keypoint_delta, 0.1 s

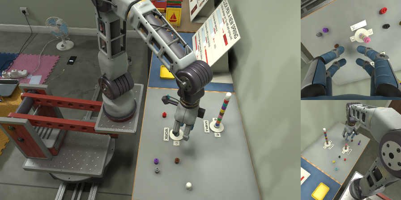R 121 650 451, 0 100 0, 42 0 91, 30, tips 18 -23 146, 18 23 146, -18 21 146, -18 -21 146. Camera 771, 0 74 68, 100 0 0

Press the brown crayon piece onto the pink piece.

R498525457495500497505500502t500500500i500501500m500501500r500498501
